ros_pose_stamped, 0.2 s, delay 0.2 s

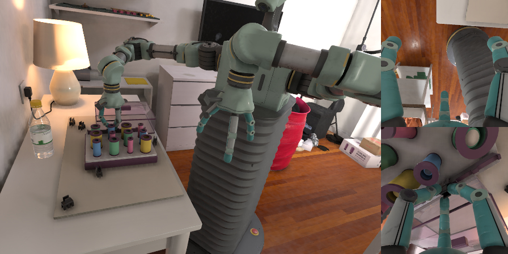R 394 -425 88, -1 2 -100, -16 -99 -2, 15, tips 0 -15 147, 13 7 146, -15 9 146. L 443 93 268, 0 0 -100, 0 -100 0, 142, tips 0 82 147, 71 -41 147, -71 -41 147. Base. Camera 950 280 553, -77 -46 -45, -56 81 14
right_pose: {position: {x: 0.3936, y: -0.4250, z: 0.0880}, orientation: {x: -0.997, y: 0.083, z: 0.007, w: 0.008}}
right_gripper: {position: 0.0151}
right_thumb: {thumb_x: 0.0000, thumb_y: -0.0147, thumb_z: 0.1468}
right_index: {index_x: 0.0129, index_y: 0.0070, index_z: 0.1464}
right_middle: {middle_x: -0.0149, middle_y: 0.0087, middle_z: 0.1461}
left_pose: {position: {x: 0.4430, y: 0.0928, z: 0.2680}, orientation: {x: -1.000, y: 0.000, z: 0.001, w: 0.001}}
left_gripper: {position: 0.1421}
left_thumb: {thumb_x: 0.0000, thumb_y: 0.0820, thumb_z: 0.1466}
left_index: {index_x: 0.0711, index_y: -0.0410, index_z: 0.1465}
left_middle: {middle_x: -0.0711, middle_y: -0.0410, middle_z: 0.1465}
base: {forward: 0.0000, left: 0.0000, turn_left: 0.000}

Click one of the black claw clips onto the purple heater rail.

right_pose: {position: {x: 0.3952, y: -0.4342, z: 0.1122}, orientation: {x: -0.997, y: 0.082, z: 0.008, w: 0.008}}
right_gripper: {position: 0.0278}
right_thumb: {thumb_x: 0.0000, thumb_y: -0.0216, thumb_z: 0.1465}
right_index: {index_x: 0.0194, index_y: 0.0106, index_z: 0.1462}
right_middle: {middle_x: -0.0192, middle_y: 0.0112, middle_z: 0.1460}
left_pose: {position: {x: 0.4431, y: 0.0925, z: 0.2682}, orientation: {x: -1.000, y: 0.000, z: 0.000, w: 0.000}}
